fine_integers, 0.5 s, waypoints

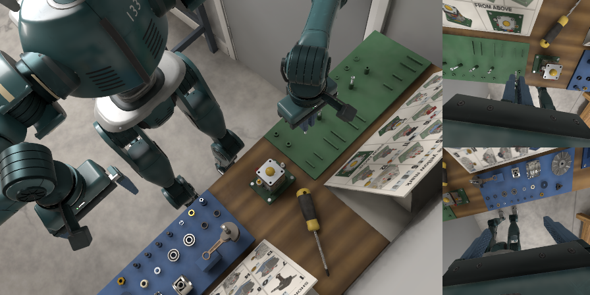R 348 -229 298, 0 0 -100, 0 -100 0, 110. L 448 186 169, 0 1 -100, -13 -99 -1, 7. Base. Camera 692 -94 888, -42 14 -89, 66 72 -20
34786,-22913,29792,-31410,15,-2,11000,44800,18639,16871,-31301,2006,4,732,0,0,0

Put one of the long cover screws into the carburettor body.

34783,-22935,29785,-31404,16,1,11000,46096,9346,15339,-31336,2011,-29,7,-9,7,0
